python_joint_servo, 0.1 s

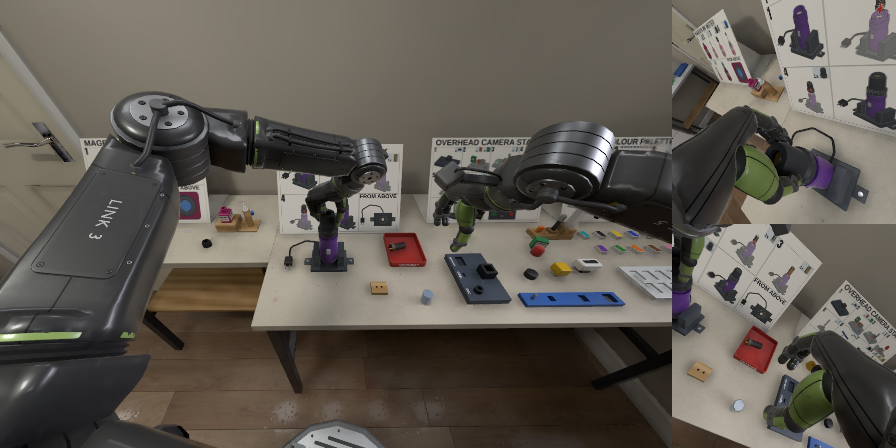R joints 104 45 -84 117 -106 82 -119, 471 -122 247, 0 0 -100, 98 21 0, 56, tips 15 11 124, 24 82 125, 7 82 125, -10 41 66, -21 39 59. L joints 113 16 -117 85 86 -97 129, 544 144 172, -1 0 -100, -39 -92 0, 35, tips 15 -21 124, 23 -69 125, 6 -71 125, -10 -43 55, -22 -42 51. Torso joints 352. Base. Camera 105 19 549, 73 18 -65, 23 -97 0
right.servo_j([1.812, 0.784, -1.461, 2.040, -1.853, 1.423, -2.072])
right.gripper.move(0.056)
right.move_thumb(0.015, 0.011, 0.124)
right.move_index(0.024, 0.082, 0.125)
right.move_middle(0.007, 0.082, 0.125)
right.move_ring(-0.010, 0.041, 0.066)
right.move_little(-0.021, 0.039, 0.059)
left.servo_j([1.976, 0.279, -2.042, 1.476, 1.504, -1.691, 2.255])
left.gripper.move(0.035)
left.move_thumb(0.015, -0.021, 0.124)
left.move_index(0.023, -0.069, 0.125)
left.move_middle(0.006, -0.071, 0.125)
left.move_ring(-0.010, -0.043, 0.055)
left.move_little(-0.022, -0.042, 0.051)
torso.move(0.352)
base.move(0.000, 0.000, 0.000)

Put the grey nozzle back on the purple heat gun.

right.servo_j([1.812, 0.783, -1.461, 2.038, -1.854, 1.422, -2.073])
right.gripper.move(0.055)
right.move_ring(-0.010, 0.040, 0.065)
right.move_little(-0.022, 0.039, 0.060)
left.servo_j([2.016, 0.401, -2.053, 1.679, 1.341, -1.488, 1.988])
left.gripper.move(0.020)
left.move_thumb(0.018, -0.053, 0.114)
left.move_index(0.022, -0.055, 0.120)
left.move_middle(0.006, -0.055, 0.118)
left.move_ring(-0.010, -0.043, 0.056)
left.move_little(-0.022, -0.042, 0.050)
